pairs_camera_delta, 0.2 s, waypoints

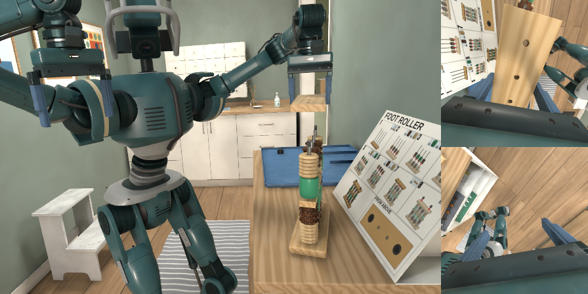R -271 -61 566, 7 97 24, -67 23 -71, 110. L 241 -126 798, 7 97 25, -95 -1 32, 79. Base. Camera 408, -7 -97 -25

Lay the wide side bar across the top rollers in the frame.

R: position x=+0 y=+0 z=+0 rotation rx=+0.0 ry=+0.0 rz=+0.0 | L: position x=-11 y=+13 z=-43 rotation rx=+0.1 ry=+1.4 rz=+0.4 grip=-10
